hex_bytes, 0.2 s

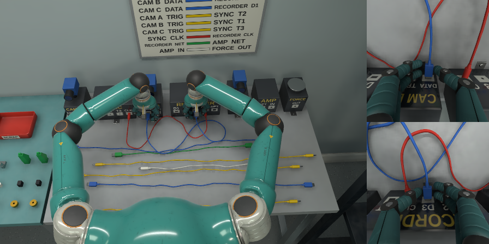R 19 1086 814, 0 99 11, -100 0 -7, 23, tips 0 -20 146, 12 20 146, -12 20 147. L -180 1086 806, 1 99 10, -100 0 1, 22, tips 0 20 145, 12 -19 147, -12 -19 146. Base. Camera 1913, -2 81 58, 100 3 0

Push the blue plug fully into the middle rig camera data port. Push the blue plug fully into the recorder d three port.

800800800800800800DD18008428008007D28018007BF801800800800800800800DE48007CC800800846800800847800800800800
